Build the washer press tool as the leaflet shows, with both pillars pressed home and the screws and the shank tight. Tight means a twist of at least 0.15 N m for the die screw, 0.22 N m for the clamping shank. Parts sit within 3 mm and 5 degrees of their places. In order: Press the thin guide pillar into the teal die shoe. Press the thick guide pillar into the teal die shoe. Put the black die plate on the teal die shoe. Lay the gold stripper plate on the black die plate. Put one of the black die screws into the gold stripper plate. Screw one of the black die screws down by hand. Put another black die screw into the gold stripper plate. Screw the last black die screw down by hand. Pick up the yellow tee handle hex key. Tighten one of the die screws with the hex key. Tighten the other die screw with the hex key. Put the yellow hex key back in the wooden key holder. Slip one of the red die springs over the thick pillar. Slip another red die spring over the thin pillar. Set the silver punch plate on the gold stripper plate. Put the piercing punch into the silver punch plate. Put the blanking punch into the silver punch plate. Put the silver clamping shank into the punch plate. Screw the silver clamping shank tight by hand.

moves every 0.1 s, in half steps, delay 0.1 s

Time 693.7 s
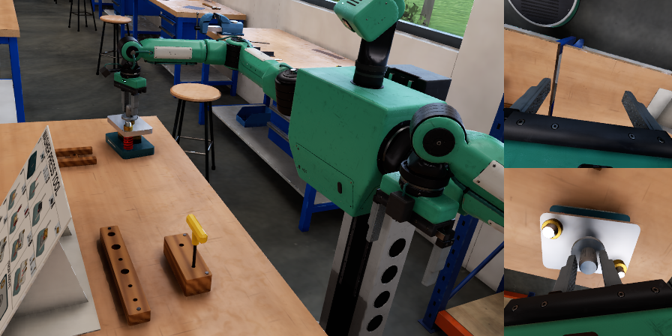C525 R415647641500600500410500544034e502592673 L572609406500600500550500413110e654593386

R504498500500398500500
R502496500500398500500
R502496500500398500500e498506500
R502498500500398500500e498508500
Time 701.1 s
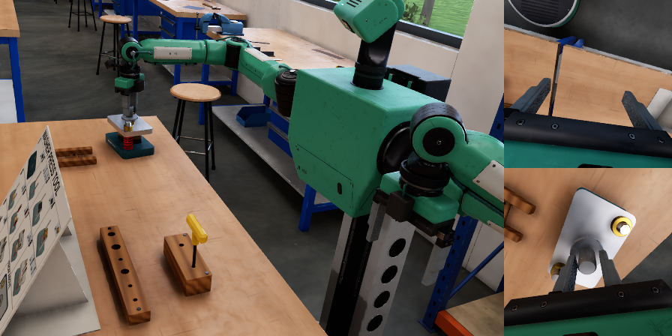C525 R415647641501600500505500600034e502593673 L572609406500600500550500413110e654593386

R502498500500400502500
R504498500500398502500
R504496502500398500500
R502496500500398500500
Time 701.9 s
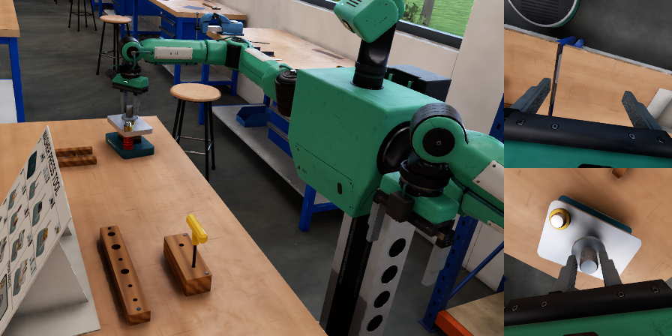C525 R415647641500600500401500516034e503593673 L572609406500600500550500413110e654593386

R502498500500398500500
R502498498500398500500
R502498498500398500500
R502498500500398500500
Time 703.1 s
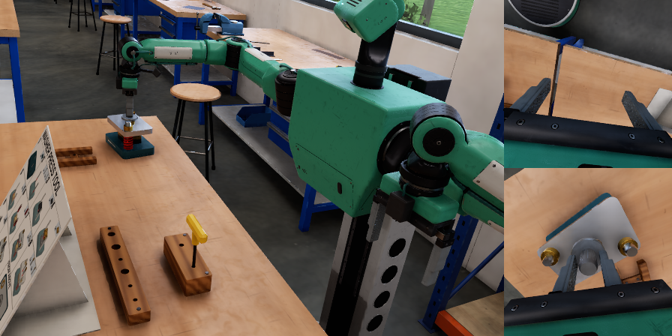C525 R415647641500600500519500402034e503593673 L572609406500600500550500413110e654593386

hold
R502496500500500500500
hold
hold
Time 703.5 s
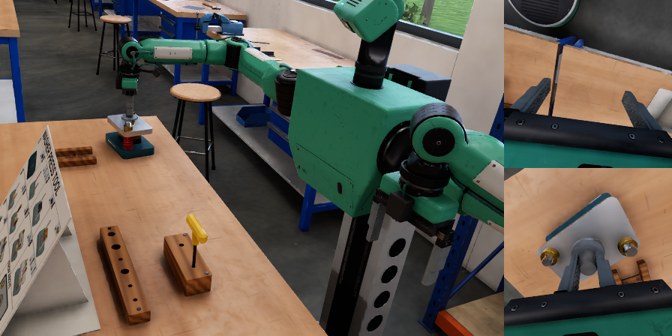C525 R415647641500600500519500402024e502593673 L572609406500600500550500413110e654593386

hold
R504498500500544500500
R504498500500586500500
R504498500500600500500
R504498500500602500500
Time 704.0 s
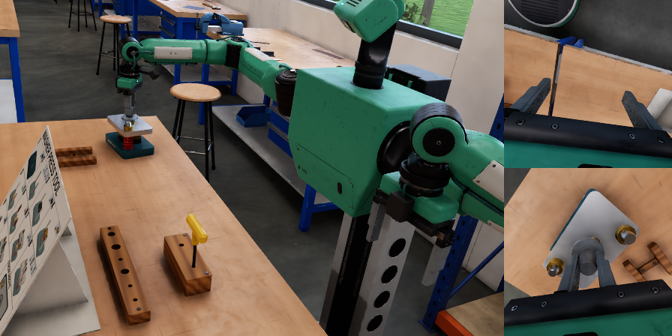C525 R415647641500600500468500405024e503592673 L572609406500600500550500413110e654593386

R504498502500602500500
R504498502500602500500
R504498502500602500500e496506500
R504498502500602500500
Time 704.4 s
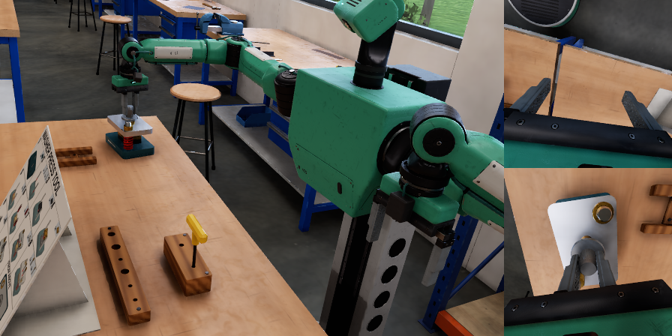C525 R415647641499600500411500455024e503592673 L572609406500600500550500413110e654593386

R504498502500602498500
R504498502500602498500
R506498502500602500500
R506498502500602500500
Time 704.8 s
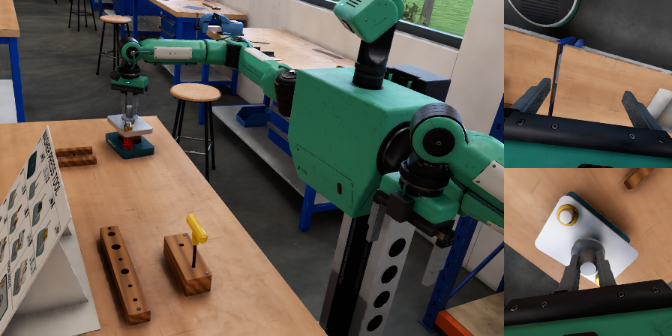C525 R415647641500600500405500531024e503592673 L572609406500600500550500413110e654593386

R506498502500602498500
R508498503500602498500
R508498503500602500500e498506502
R508498503500604498500
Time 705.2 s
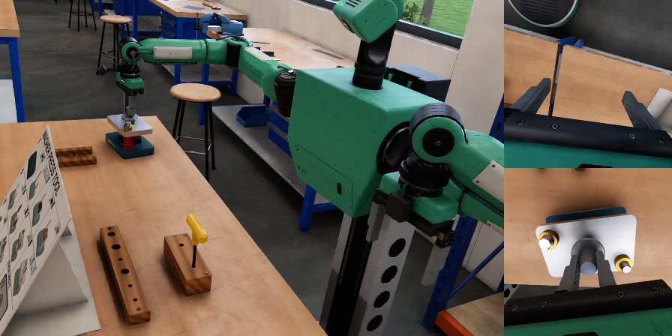C525 R415647641499600500454500589024e503592673 L572609406500600500550500413110e654593386

R508498503500602498500
R508498503500602498500
R508498501500602498500
R508498501500602498500
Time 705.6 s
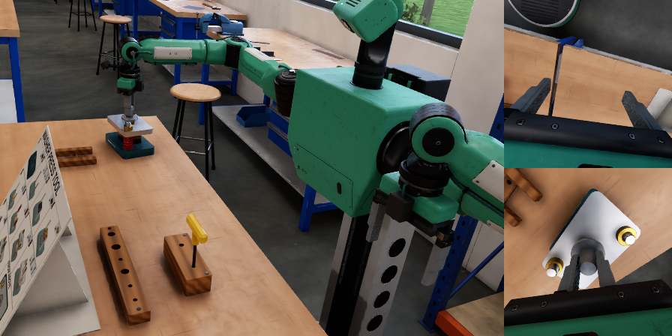C525 R415647641500600500530500595024e503592673 L572609406500600500550500413110e654593386

R508500501500602498500
R508500501500602498500
R506500500500602498500e496506500
R506500500500602498500e498508500
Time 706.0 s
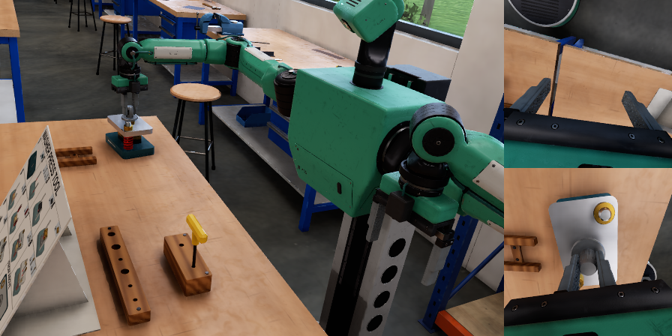C525 R415647641500600500589500546024e503592673 L572609406500600500550500413110e654593386

R506498500500602500500
R504498500500602500500
R504498500500602500500
R504498500500602500500
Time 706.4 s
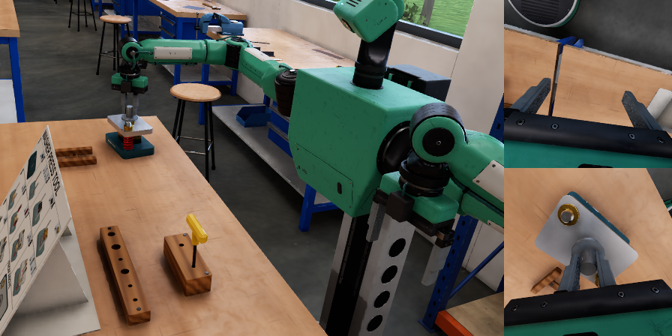C525 R415647641500600500592500461024e503592673 L572609406500600500550500413110e654593386

R504498500500602500500
R504498500500594500500
R504498500500558500500
R504498500500520500500
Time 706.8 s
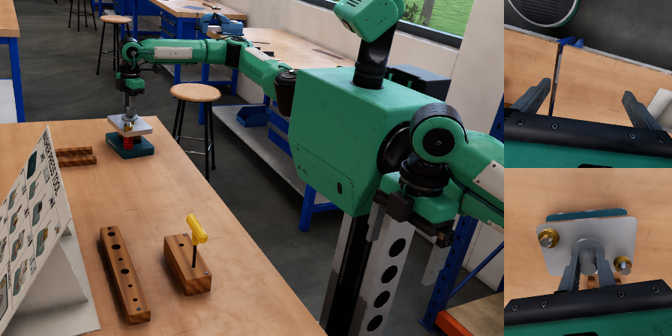C525 R415647641500600500559500419024e503592673 L572609406500600500550500413110e654593386

hold
hold
R504498500500500500514
R504498500500500500510
hold
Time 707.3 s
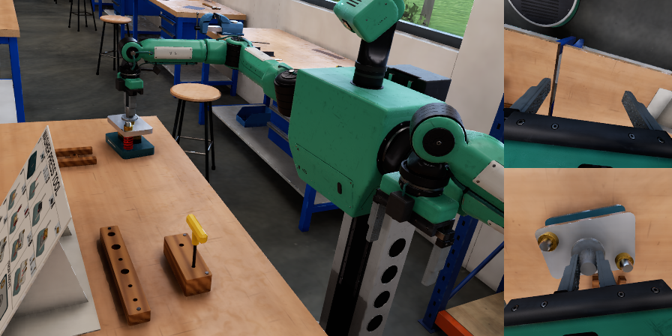C525 R415647641500600500558500418038e503592673 L572609406500600500550500413110e654593386

hold
R502498500500476500500
R502498500500436500500e496506500
R502498500500412500500e498508500
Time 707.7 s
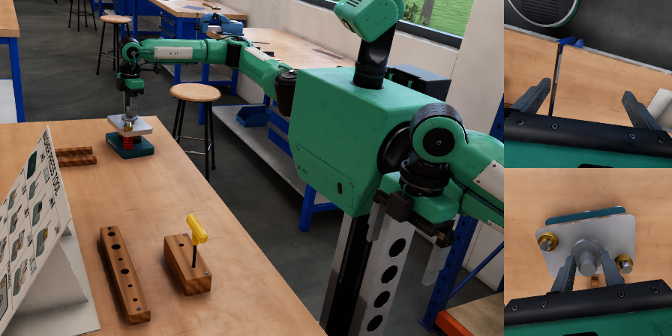C525 R415647641500600500575500433034e503592673 L572609406500600500550500413110e654593386

R502498500500404500500
R502498500500402500500
R502496498500402500500
R502498498500402500500
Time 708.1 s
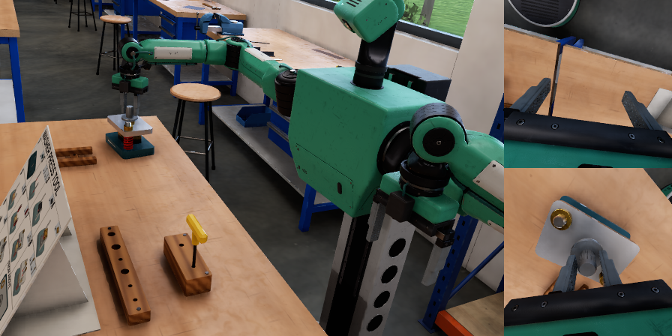C525 R415647641500600500600500492034e502593673 L572609406500600500550500413110e654593386

R502498500500402500500
R502498500500402502500
R504498500500402502500
R504498500500402500500
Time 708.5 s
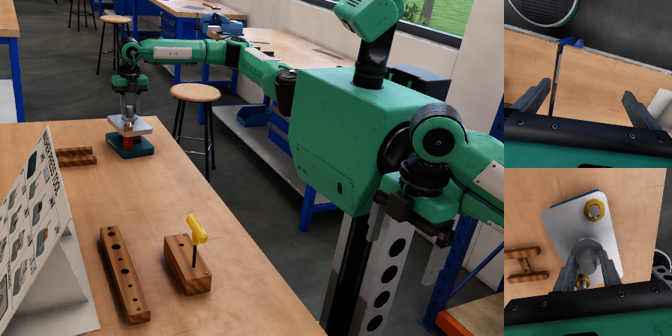C525 R415647641500600500578500562034e503592673 L572609406500600500550500413110e654593386

R502496500500404500500e496506500
R502496500500404500500e498508500
R502498500500402500500
R502498500500402500500
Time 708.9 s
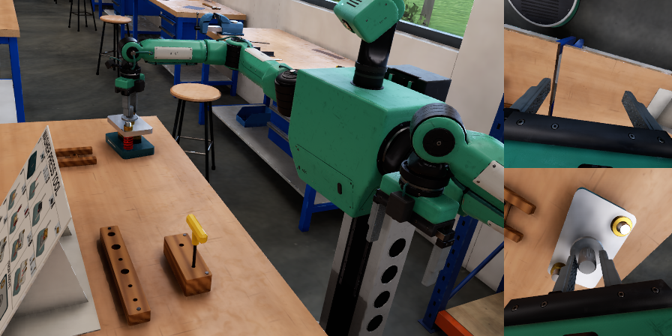C525 R415647641500600500516500599034e503593673 L572609406500600500550500413110e654593386

R502498500500404500500
R502498500500402500500
R502496500500402500500
R504496500500424500500
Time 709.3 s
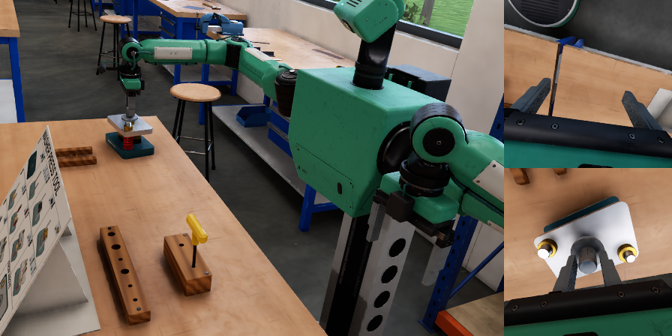C525 R415647641500600501444500583034e502592673 L572609406500600500550500413110e654593386

R504498500500464500500
hold
hold
R502498500500500500466
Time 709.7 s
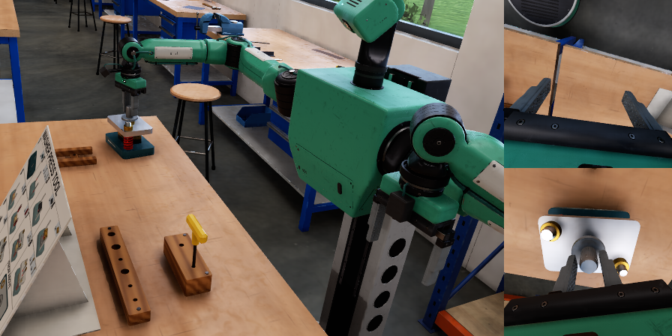C525 R415647641500600501425500566034e503592673 L572609406500600500550500413110e654593386

hold
hold
hold
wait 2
R504498498498544500500
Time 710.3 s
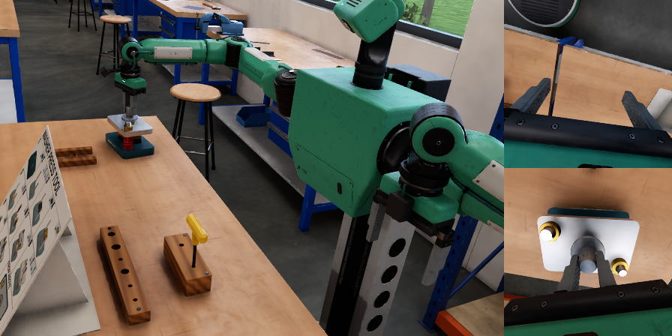C525 R415647641500600501425500566025e503592673 L572609406500600500550500413110e654593386

R504500498500586500500
R502500498500598500500e498506500
R502500498500600502500e498508502
R502500500500600502500
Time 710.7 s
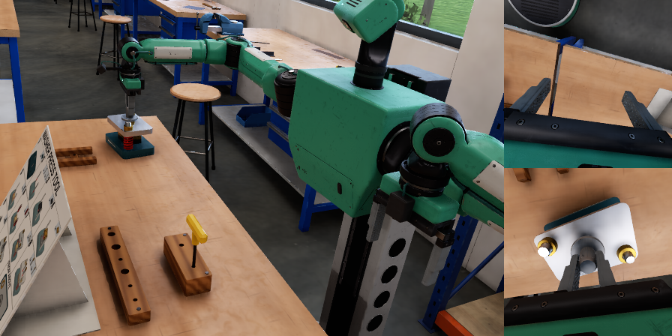C525 R415647641501600500476500597025e502593673 L572609406500600500550500413110e654593386

R500500502500600500500
R500500502500600500500
R502500502500600502500
R502500502500600502500
